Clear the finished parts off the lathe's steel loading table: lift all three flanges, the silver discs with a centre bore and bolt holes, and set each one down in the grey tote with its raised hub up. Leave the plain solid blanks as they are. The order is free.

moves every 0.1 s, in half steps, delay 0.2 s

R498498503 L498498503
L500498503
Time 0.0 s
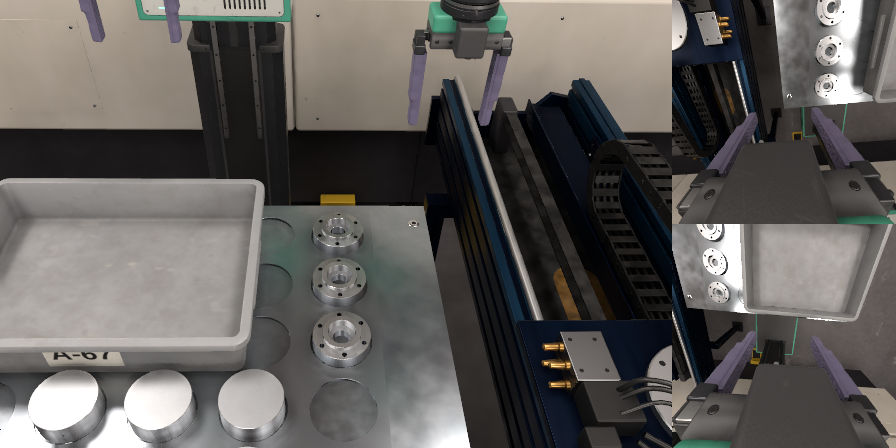C545 R446588413500600500400500497080e384557435 L542610407500600500400500497080e560551480

L506500505500496500500
L515504509500492500500
L526508515498488499500e508510516
L534514521498484499500e510512523
L538520526499480502500e513520525
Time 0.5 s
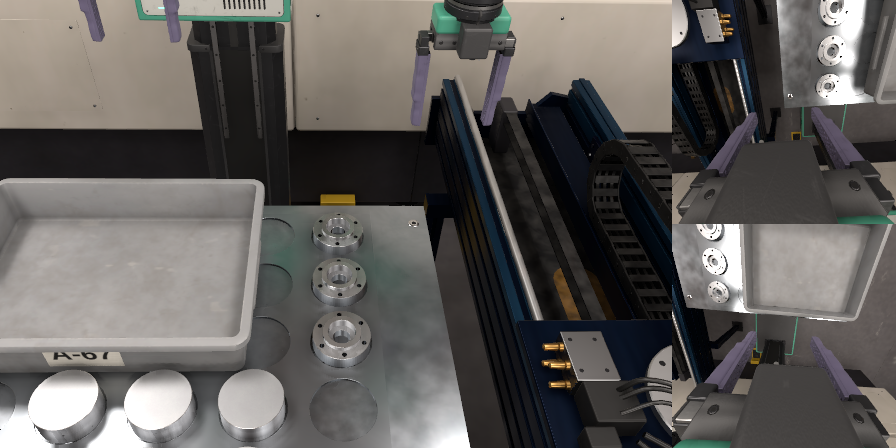C545 R446587413500600500400500497080e384557435 L543611408500600500400500494080e560552481

L538528529500480503500e515528527
R499500502 L532538530502478504500e515536527
L522548530502480507500e515544524
L506554528504482508500e514552518
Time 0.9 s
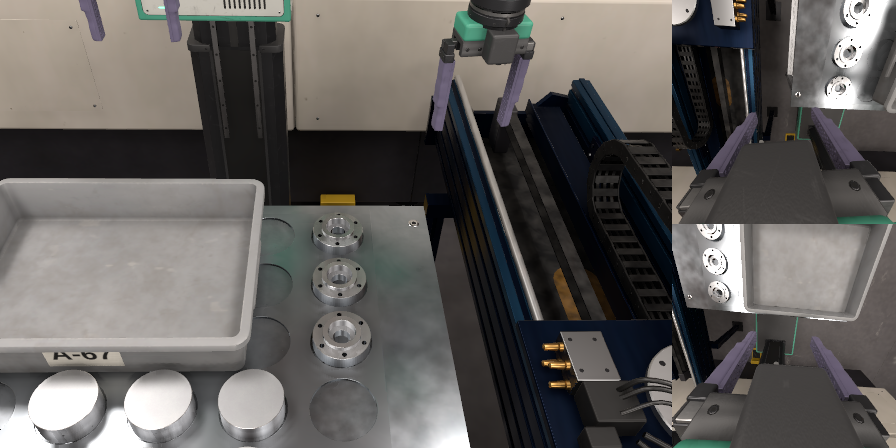C545 R446587413500600500400500497080e384557435 L551615412498600499402498481080e564557487

L489560521505486509500e511558509
L469564514505490509500e510566500
L450562507504496508500
L432556496502502507500e501568476
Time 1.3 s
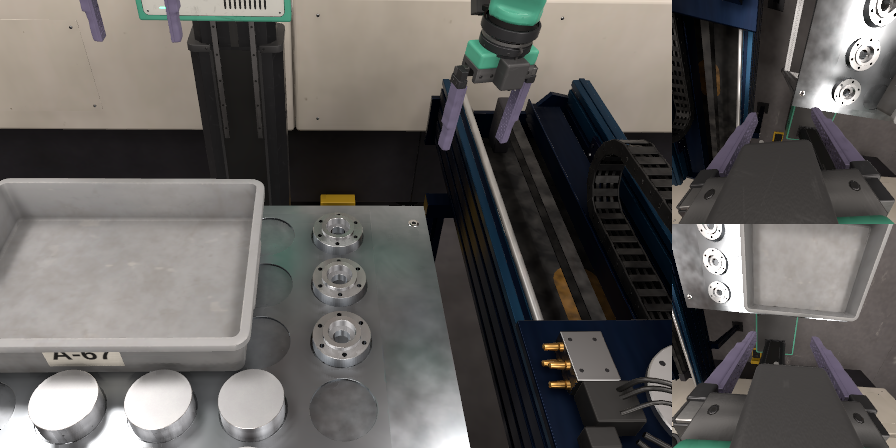C545 R446588413500600500400500497080e384558435 L554627417491600501406492468080e566568491

L420550489504508505500e495568464
L412538483500512503500e490554454
L409528481500516500500e486538446
L411522482498518496500e485528448
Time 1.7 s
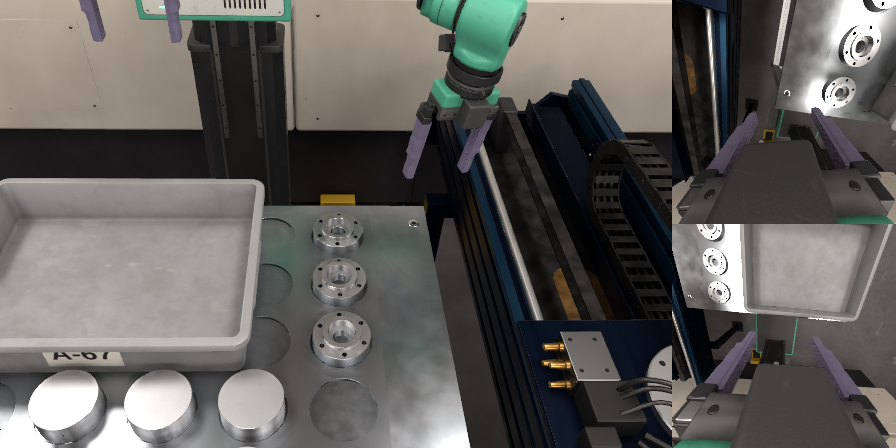C545 R446588413500600500400500497080e384557435 L541640416486599504406488468080e567581486

L416512481495520494500e481520445
L425506486493520492500e480508447
L436502488495518491500e481504453
L447498490493516490500e482500458
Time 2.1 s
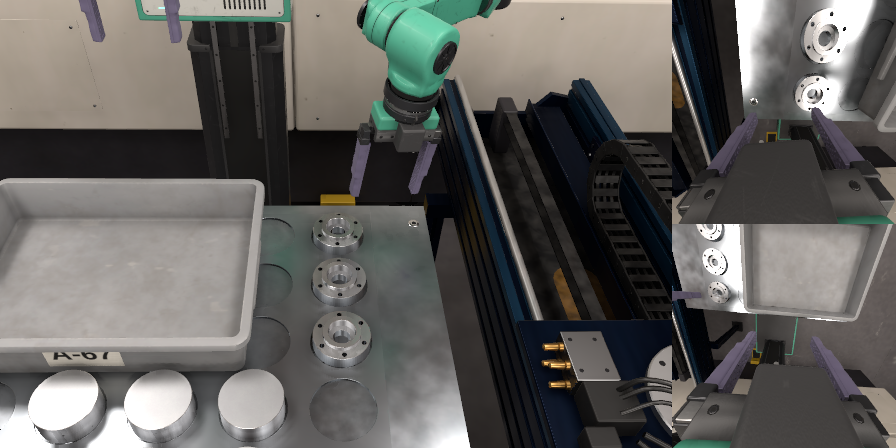C545 R446588413500600500400500497080e384557435 L522645412489599505402490480080e563588475

L458496493495514491500e484496465
L471496495496510492500e488494473
L481498498496506495500e490492480
L488498499497504498500e496500492
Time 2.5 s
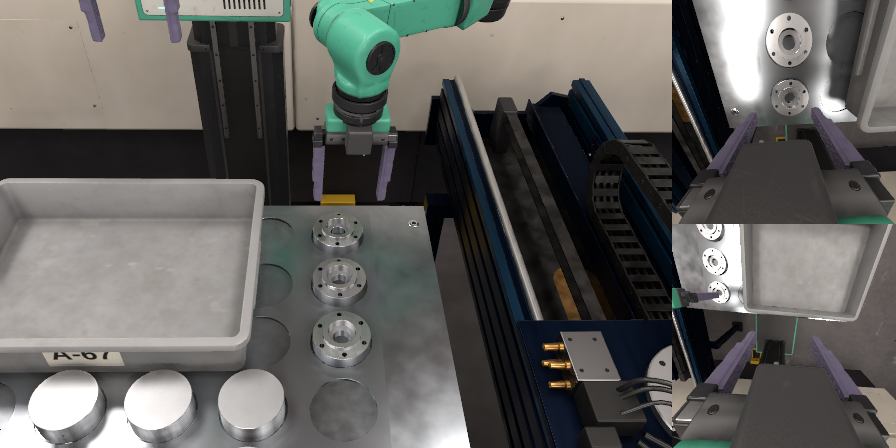C545 R446588413500600500400500497080e384557435 L510645409497600502400497493080e559588466

Le498500496
hold
hold
hold
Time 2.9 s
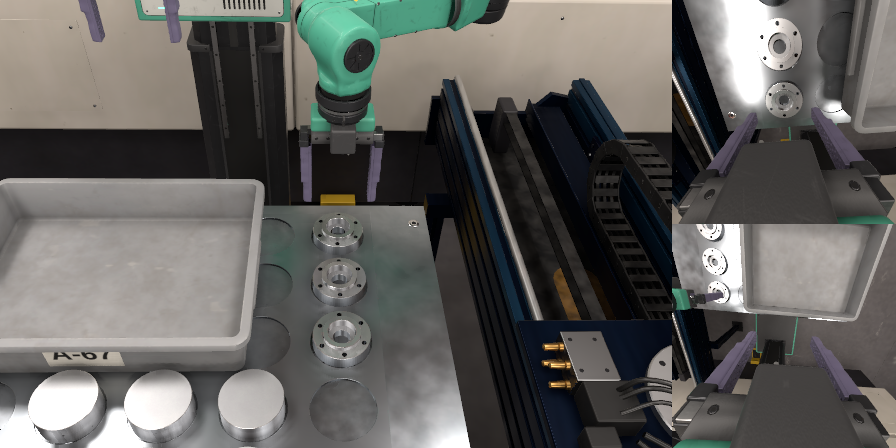C545 R446588413500600500400500497080e384558435 L508645408500600500400500496080e558587463

hold
hold
L499496504
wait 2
L499502502
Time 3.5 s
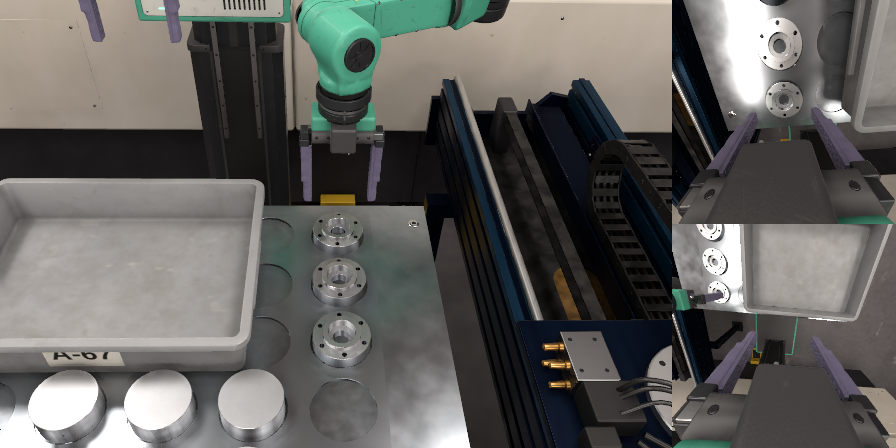C545 R446588413500600500400500497080e384558435 L508645408500600500400500496080e558587464

L498526503
L496552502
L497562500
L499558502
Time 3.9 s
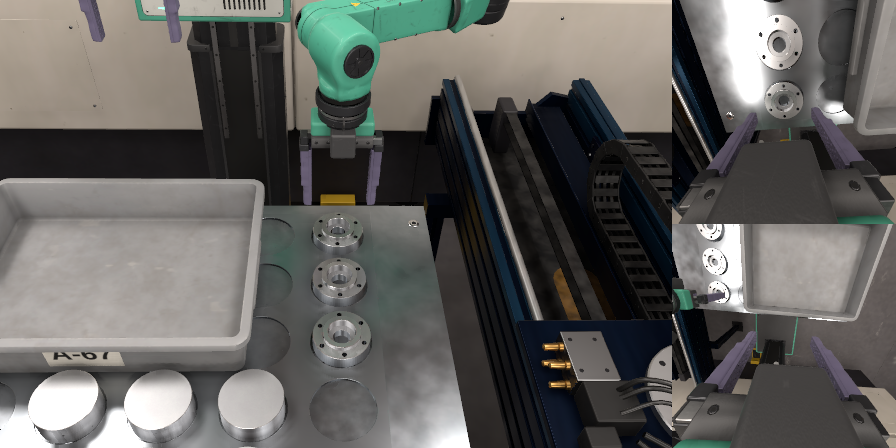C545 R446588413500600500400500497080e384558435 L508649409500600500400500496080e558588464

L500546503
L500536503498500499500
L499524502
L499514502
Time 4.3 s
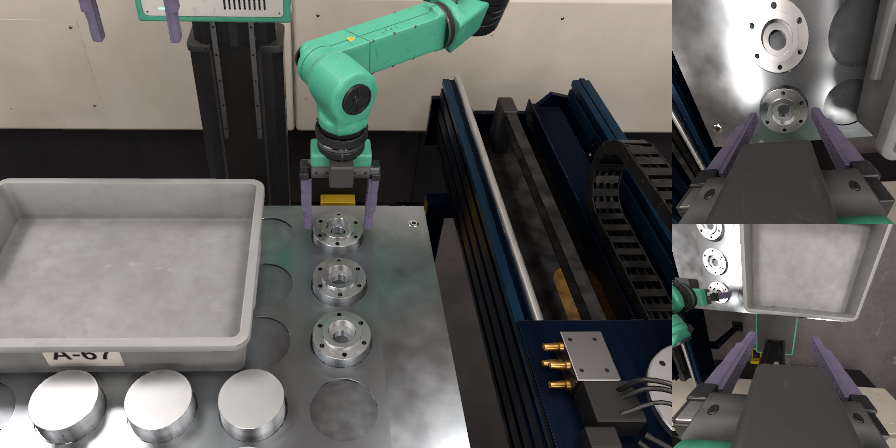C545 R446588413500600500400500497080e384558435 L508660408500600500400500496080e557592464

L499506502
hold
hold
L499498502500500500460
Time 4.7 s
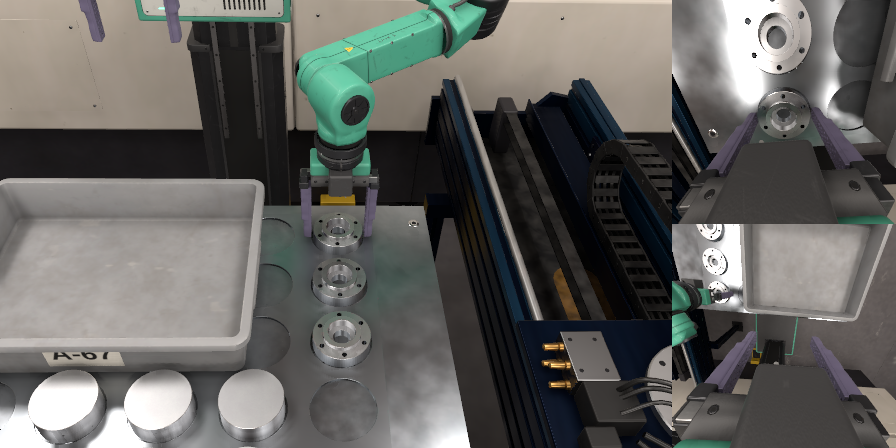C545 R446588413500600500400500497080e384558435 L508663408500600500400500496080e557593464

L499498502500500500460
L499498502500500500460
L499498502500500500490
L499498502500500500490
L499498502500500500490
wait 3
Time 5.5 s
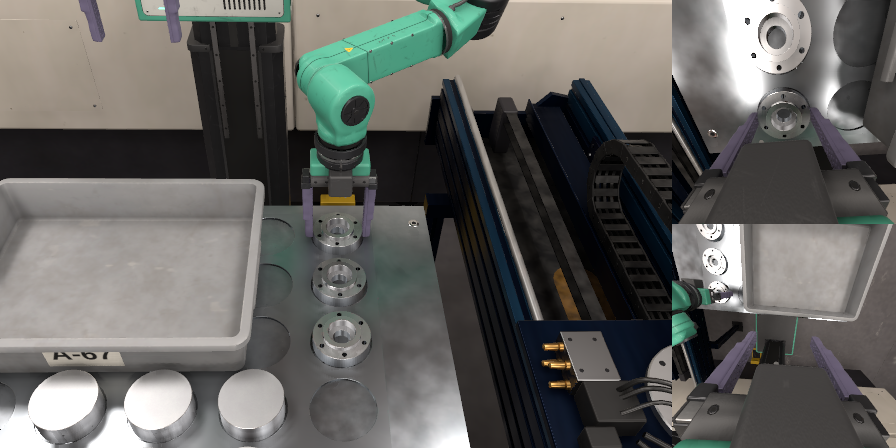C545 R446588413500600500400500497080e384558435 L507663408500600500400500496075e557593464

hold
R473498502e475492513 L499478502
R444498500e448486528 L499454502
R413498501e427482545 L490428500500508500500
R396498501e423480557 L480412500500516500500
R389498500e426486564 L456410494500522500500
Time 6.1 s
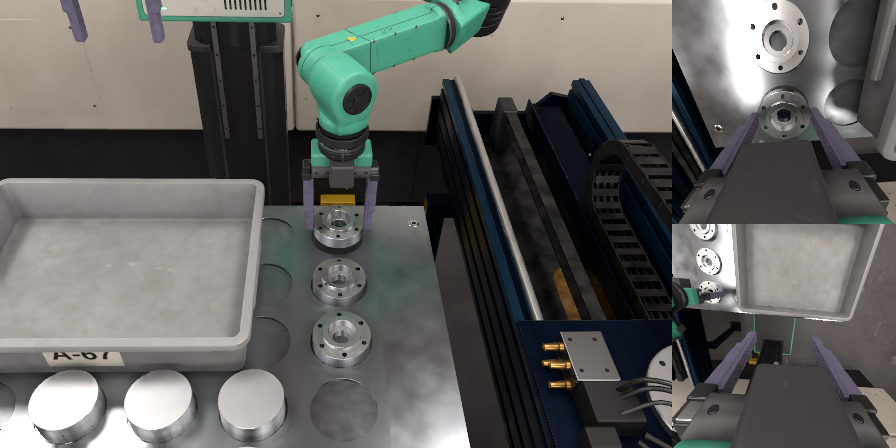C545 R439588412500600500400500496080e379556438 L508658408500600500400500497075e557592464

R392500500e436496560 L434420487500524500500
R403500498 L413446481500524500500
R416500498 L399472478500524500500
R436498498 L391490477500524500500
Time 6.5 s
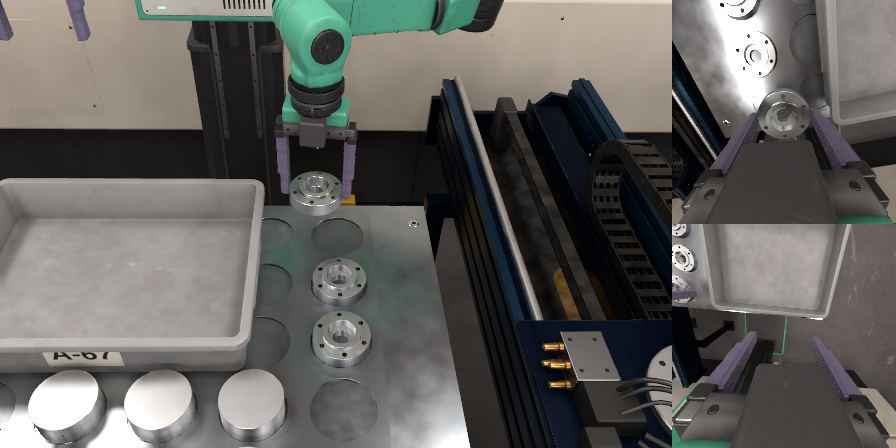C545 R416588412501600500400501497080e363553451 L497640406500600500401500513075e554588457

R454498500 L391496477497524500500
R478498503 L393502478497524500500e417496447
L397506479499524502500e414496454
L418518482499520502500
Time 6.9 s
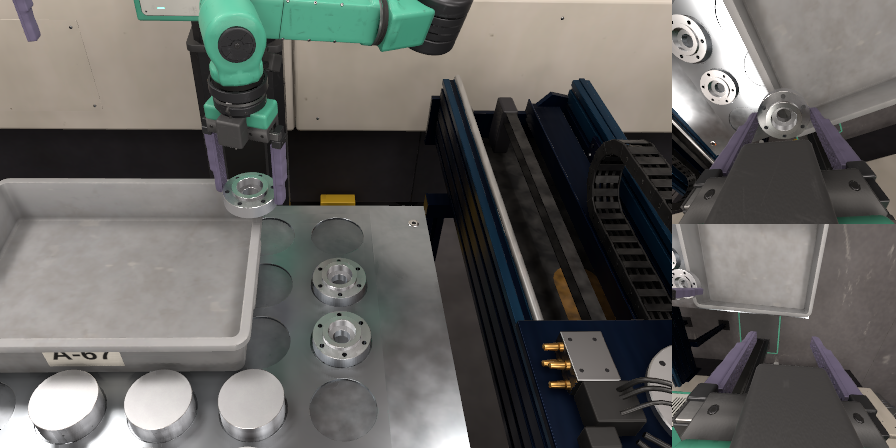C545 R403588411501600500400501497080e356557457 L474639401501600501405500530075e538589443

L443528489498514503500
L471520495498508503500
L493506500
hold
